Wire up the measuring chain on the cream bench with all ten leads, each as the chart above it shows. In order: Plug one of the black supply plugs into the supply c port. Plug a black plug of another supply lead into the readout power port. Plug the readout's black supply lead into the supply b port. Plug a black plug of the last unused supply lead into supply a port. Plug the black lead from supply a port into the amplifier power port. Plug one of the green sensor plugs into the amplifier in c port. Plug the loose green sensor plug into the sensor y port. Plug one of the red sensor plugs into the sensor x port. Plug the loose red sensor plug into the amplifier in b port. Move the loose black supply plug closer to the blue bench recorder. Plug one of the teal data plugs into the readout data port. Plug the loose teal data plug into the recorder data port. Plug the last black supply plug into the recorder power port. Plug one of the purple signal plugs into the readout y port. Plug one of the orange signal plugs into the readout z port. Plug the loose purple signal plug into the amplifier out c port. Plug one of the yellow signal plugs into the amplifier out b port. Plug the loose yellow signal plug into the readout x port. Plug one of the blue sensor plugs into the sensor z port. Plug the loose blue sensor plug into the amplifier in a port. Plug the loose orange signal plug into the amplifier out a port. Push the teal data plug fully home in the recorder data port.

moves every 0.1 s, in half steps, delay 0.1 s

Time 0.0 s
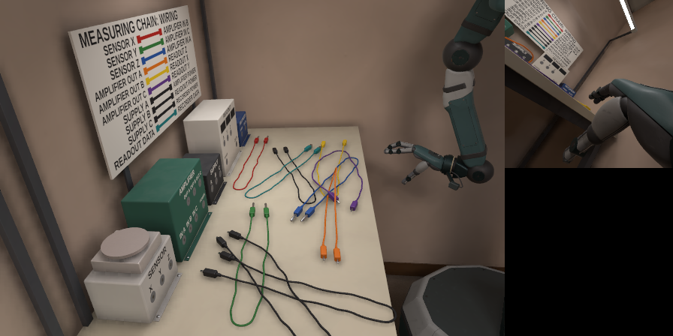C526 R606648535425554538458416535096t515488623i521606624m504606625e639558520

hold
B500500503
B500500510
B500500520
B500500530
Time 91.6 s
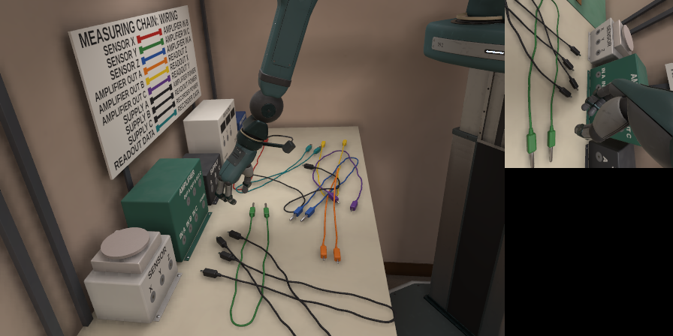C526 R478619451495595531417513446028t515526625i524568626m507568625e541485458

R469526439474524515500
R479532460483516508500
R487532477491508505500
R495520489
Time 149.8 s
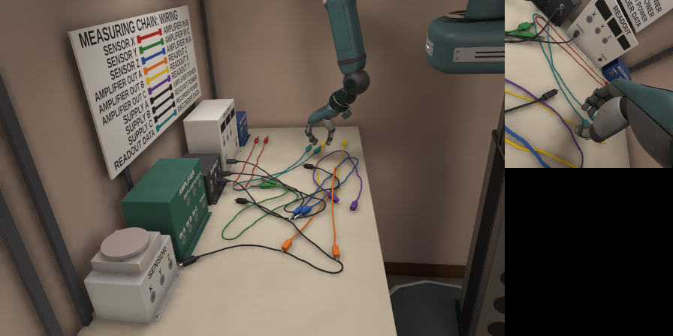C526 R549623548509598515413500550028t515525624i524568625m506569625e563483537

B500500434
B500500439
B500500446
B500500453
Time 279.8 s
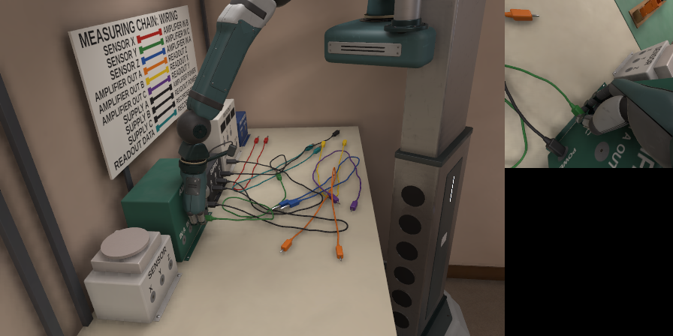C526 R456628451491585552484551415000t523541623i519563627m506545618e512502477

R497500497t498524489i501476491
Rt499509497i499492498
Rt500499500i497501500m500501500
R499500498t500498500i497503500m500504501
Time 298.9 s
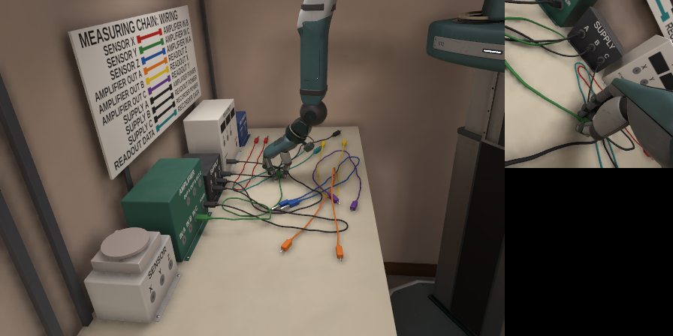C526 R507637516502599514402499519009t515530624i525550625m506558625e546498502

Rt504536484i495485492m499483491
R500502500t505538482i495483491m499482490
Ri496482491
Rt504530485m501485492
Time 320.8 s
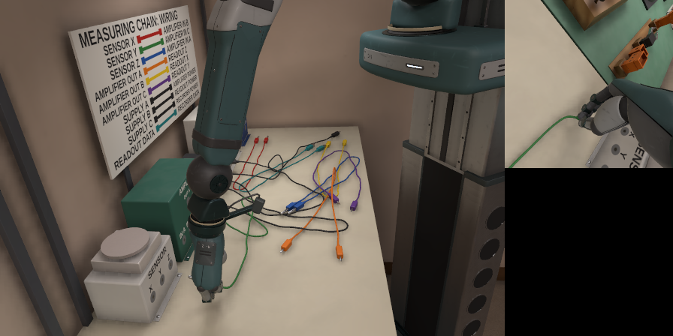C526 R470629391492586551480548415000t515539624i523546623m510561628e510491410

Rt506526488m495478488
R502496501
R508476514497506503500
R513450528493514506500
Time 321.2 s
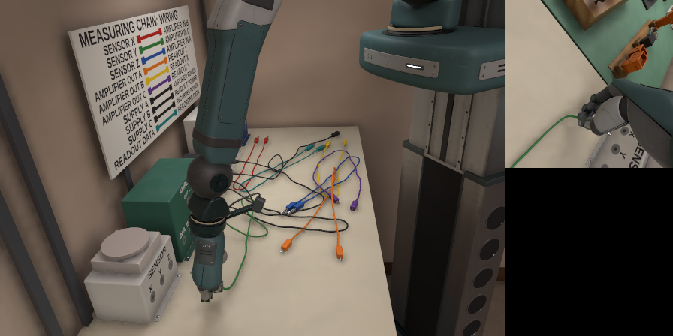C526 R471628392492586550480548415000t516539624i523546623m507560628e510490410

R520424544490524509500
R526406557488530510500t504528487i497492496
R530408567485534511500
R535422573482540513500t504531484i497491495m498477488
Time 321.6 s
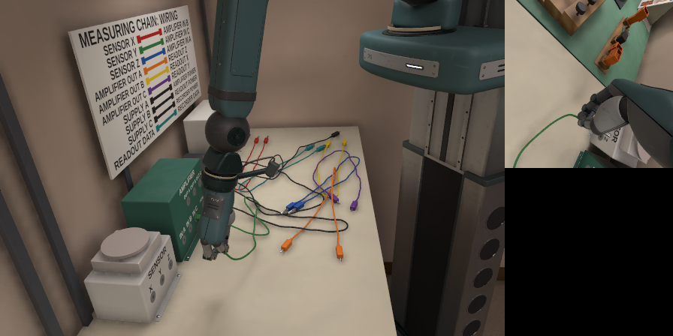C526 R477609403495590543457537417000t516539624i523547623m506560628e513467419

R536444580480544514500t504534482i496489494m498476487
R538468587479546516500t504535481i496488494m498475486
R540492592479548516500i495490495
R539506594477550517500m498474485
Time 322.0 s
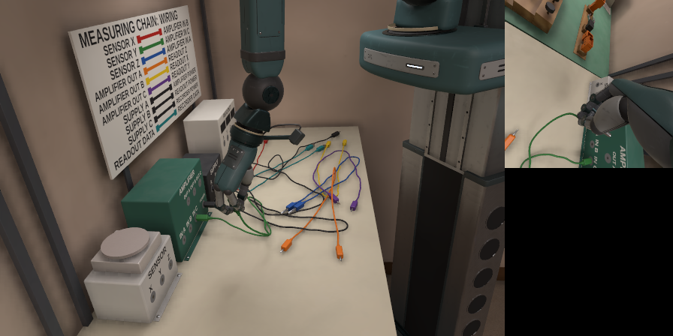C526 R486601420496596529427518433000t515540624i522547624m506560628e514457430

R540518592477552517500i497487493
R540530592478552518500
R539542589480548518500
R536550586484544515500
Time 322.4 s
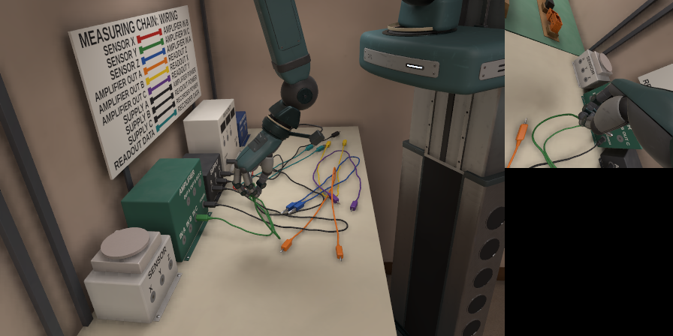C526 R494607438492599514407497464000t515541623i522547623m505560628e505469442

R533554583489538511500
R529558582495534507500
R523560579499530504500
R520560578500528500500t504531484i497489494m499475486
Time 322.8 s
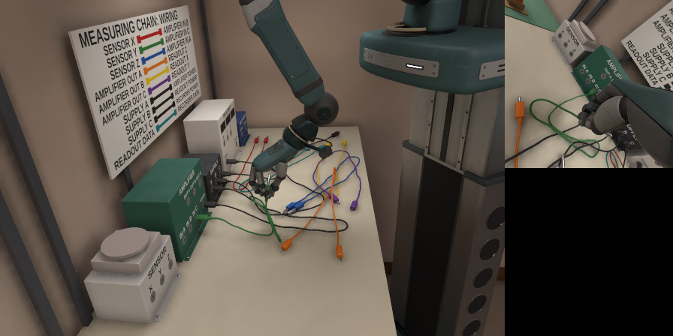C526 R500619455489599511401490490000t515541623i522547623m505560628e498488458

R516556577500526500500t503527487i497491496m500477488
R509550574502524501500t502526488i498492496m499478489
R501542571502522501500t504530485i498489494m498476487
R496536567500522500500t504526488i499490495m499477488
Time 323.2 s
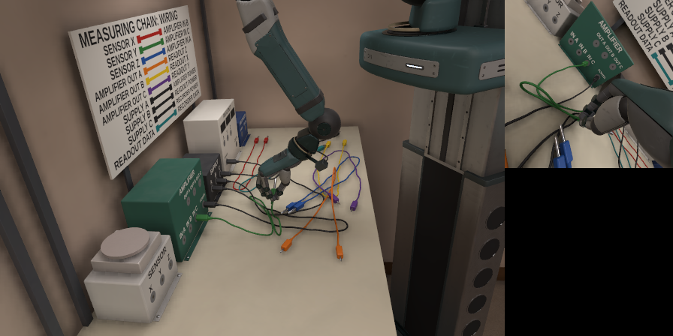C526 R502630471491599513401490509000t513540624i520547623m508561629e499500474

R493530559500518500500t506530485i499489494m497475486
R494528551500514500500t507523489i501491496m497487493
R495522537500510500500t507525487i498491496m498485492
R499514521500506500500t507525486i496493496m500483490
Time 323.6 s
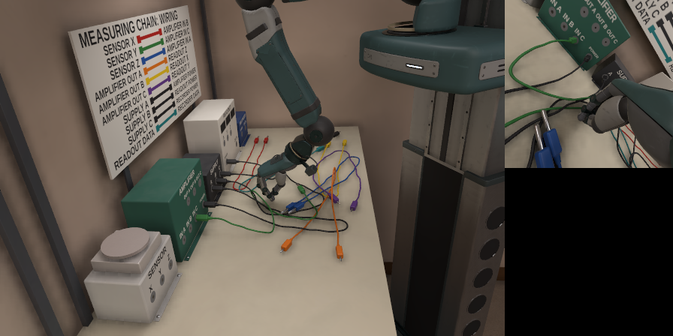C526 R500636481493599513403490520000t514554619i524544622m503547623e501505483

R499506508i496491495
Ri495492496m500493496
Ri495491495
Rt503514491m499497498
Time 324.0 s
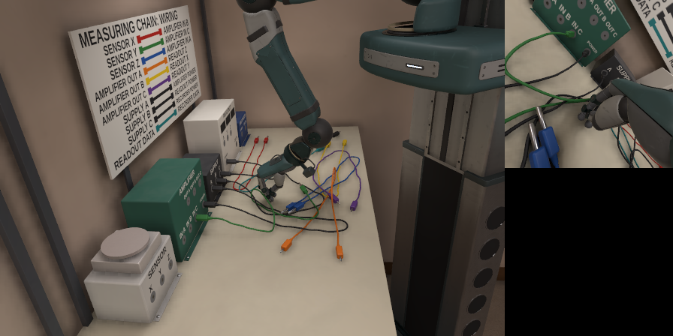C526 R500637482493599514403490521000t516558617i524544622m505540619e502505484

R501502503t501502499i498499498m500505501
R503498503t498487506i500507500m500514504
R502482501t498470508i501524502m501524505
R500462500501498498500i502522503m501528507
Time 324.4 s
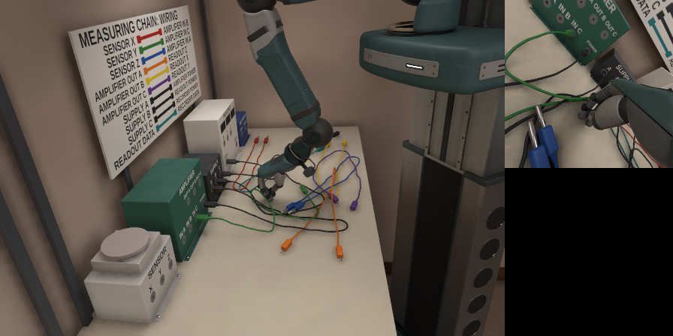C526 R501635482493599514403490522000t516558617i524549621m505546617e502504484

R498440499503494493500t499470508i502520504
R500428500506488489500t499468509i502518504m501523508
R500432500507486488500t499467509i502518505m501521509
R498444499507486488500t498466510m501522510
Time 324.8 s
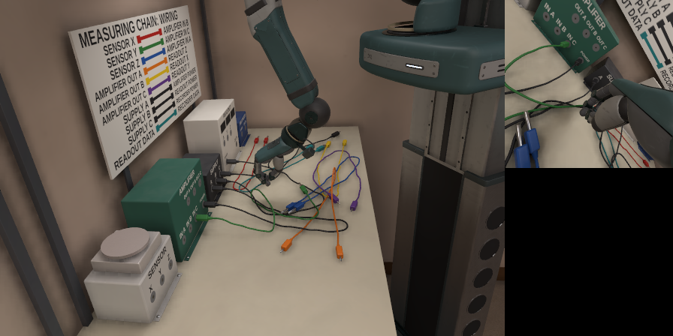C526 R501621482499598517401496514000t516558614i524553620m505549615e503487483

R498468499t497464510i503519506
R500490500
Rt497469507
Ri499503500
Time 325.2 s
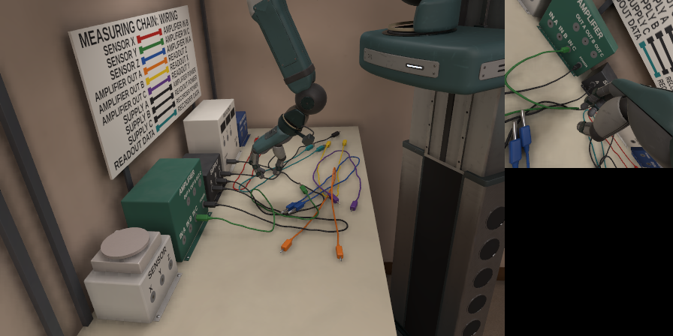C526 R501617483501598519401499510031t514525624i527571626m506570625e504481482

Ri498501500
Rt501500501i498500500 B497500500
B487500500
B472500499
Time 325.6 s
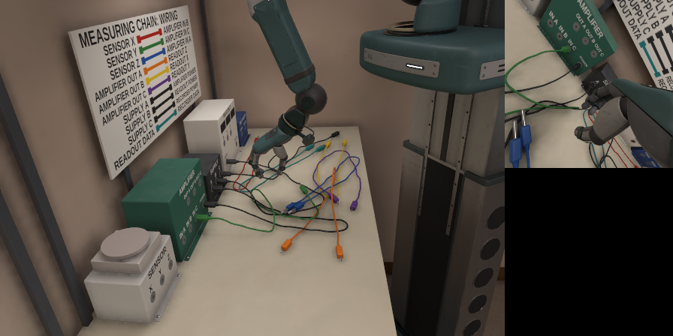C526 R502618483501598519401499510034t514522624i525571626m506571625e506481483

Ri499499499 B459500499
B450500499
B448500499
B452500499
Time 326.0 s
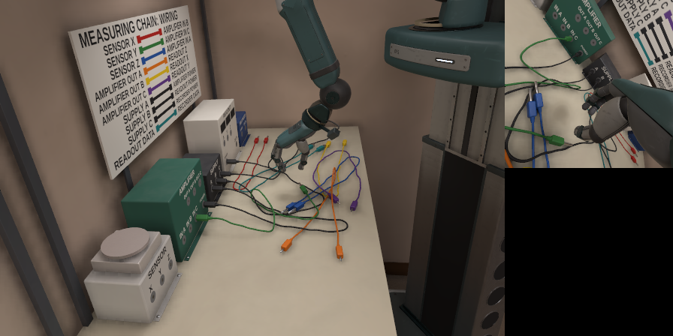C526 R522617491501598519401499511033t515523624i524570625m506571625e525481491

B463500499
B477500499
hold
hold
